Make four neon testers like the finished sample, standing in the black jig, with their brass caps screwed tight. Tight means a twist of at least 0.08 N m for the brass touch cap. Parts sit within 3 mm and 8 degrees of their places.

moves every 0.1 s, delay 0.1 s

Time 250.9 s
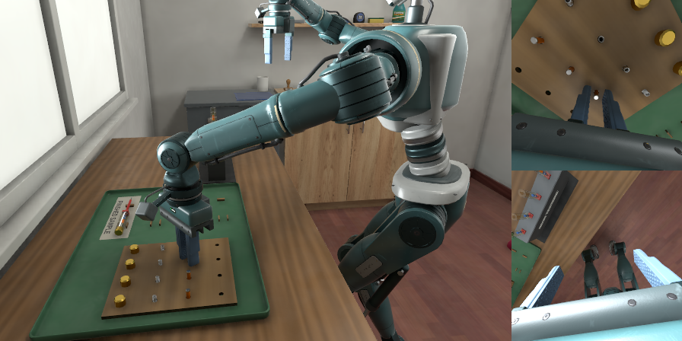C522 R515530553500600500555500584110e565508599 L467608399500600501433500574014e533522382

hold
hold
hold
L500499499
L500492499
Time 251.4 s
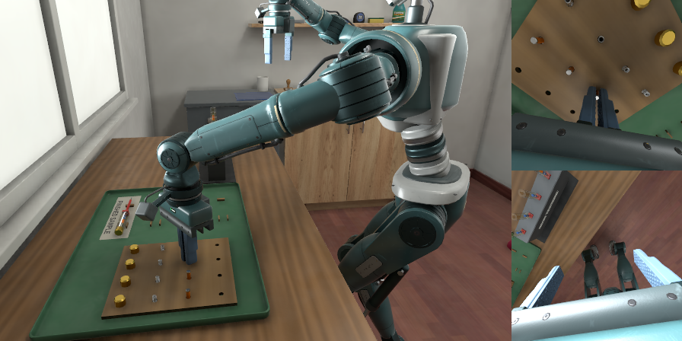C522 R515530553500600500555500584110e565508599 L467608399500600501433500574006e533522382

L500483500e507502497
L500475508
L500471517
L500474531
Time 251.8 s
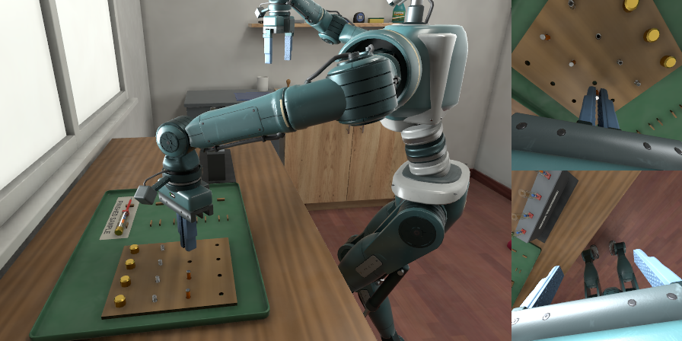C522 R515530553500600500555500584110e565508599 L467598403500600501433500574006e536522381

L500479543
L500481550
L500480552
L499480551
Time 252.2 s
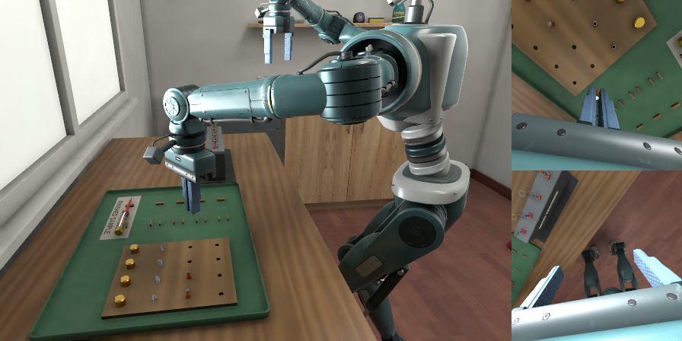C522 R515531553500600500555500584110e565508599 L466588423500600500433500574006e529523384

L498480551
L499480550
L500479548
L500479550
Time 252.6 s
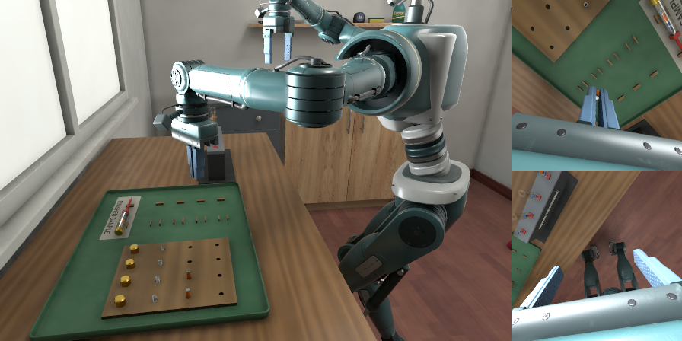C522 R515530553500600500555500584110e565508599 L466579445500600500433500574006e517526390

L501480552
L500480551
L499479551e467500533
L499480550e469497536
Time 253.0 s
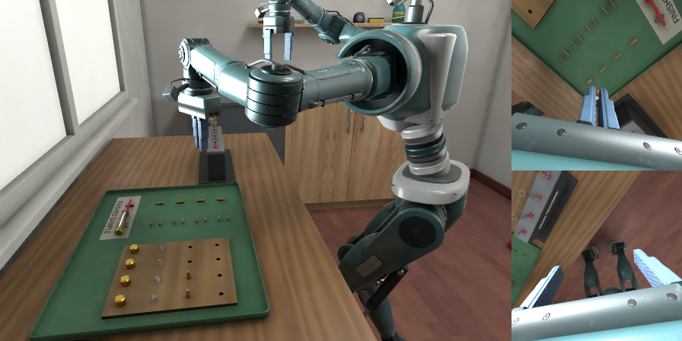C522 R515530553500600500555500584110e565508599 L466570468500600500433500574006e502528404

L499480551e471497540
L499483552e473497543
L499486553e477495546
L500491553e481495547
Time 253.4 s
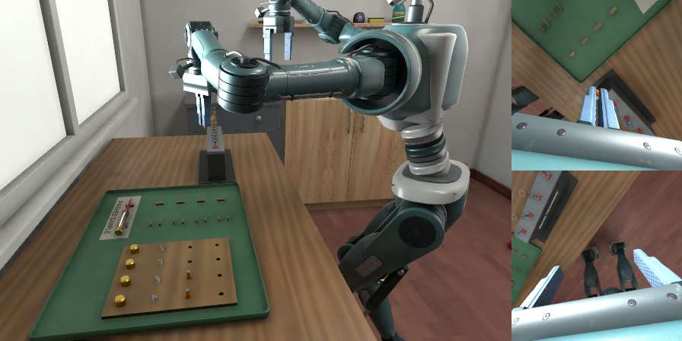C522 R515530553500600500555500584110e565507599 L465562491501600500433500574006e490526423

L500496554
L499500554
L498501556
L498502556
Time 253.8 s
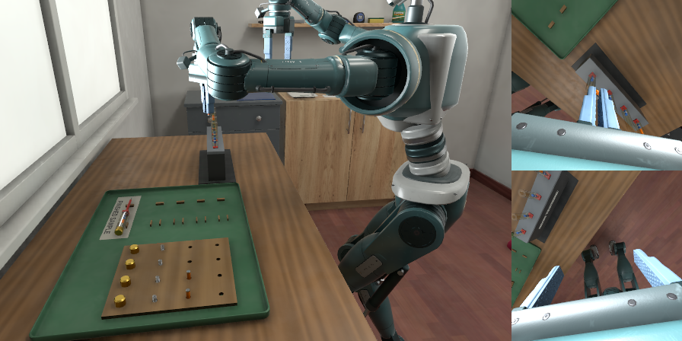C522 R515530553500600500555500584110e565508599 L465561515501600500433500574006e484525445

L499502555
L499501551
L498500543
L498504530
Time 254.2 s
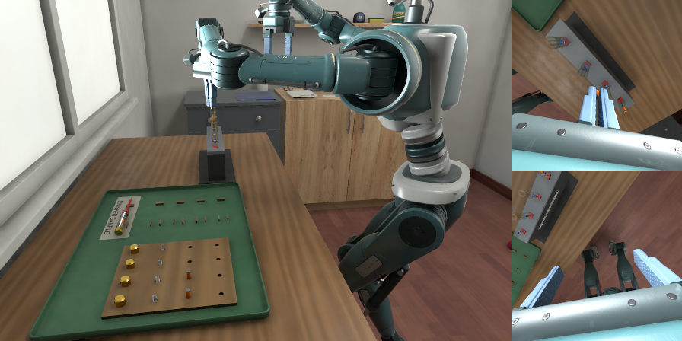C522 R515530553500600500555500584110e565508599 L464562537501600500433501574006e485523467

L499509518
L500509507
L500506501
hold
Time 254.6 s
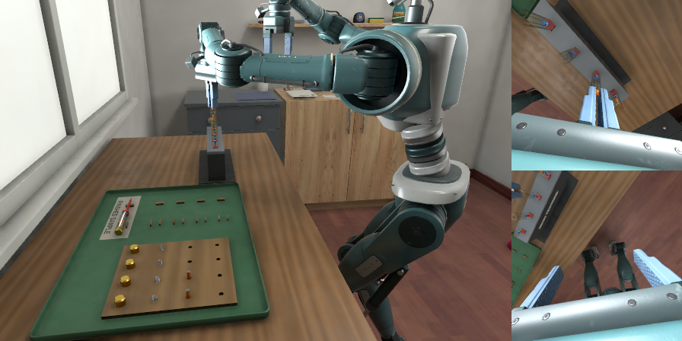C522 R515530553500600500555500584110e565508599 L464565542500600500433500574006e485524471

L500501500
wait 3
L501501500
L501502500
L500503499
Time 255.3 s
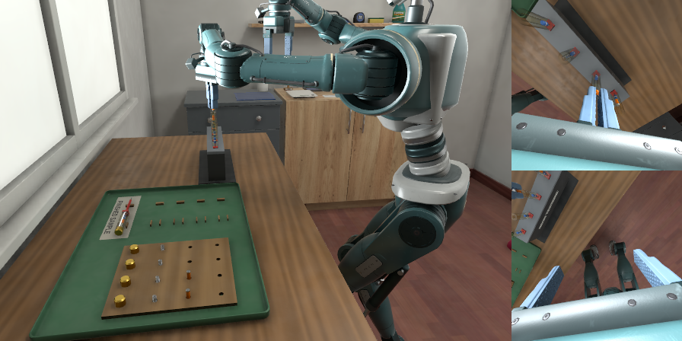C522 R515530553500600500555500584110e565508599 L464566542500600501433500574006e485525471

L499503498
L500504499
L501505500
hold
